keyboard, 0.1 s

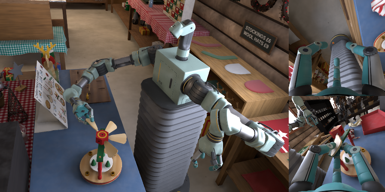R -189 830 877, 61 5 -79, -45 85 -29, 0, tips 0 -11 146, 5 4 146, -6 4 145. L 322 757 608, -2 100 0, -93 -1 -38, 55, tips 0 36 147, 31 -18 147, -30 -18 147. Base. Camera 1066, 6 59 81, 99 -10 0

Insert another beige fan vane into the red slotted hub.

R> d2 s2 z6 L> x1
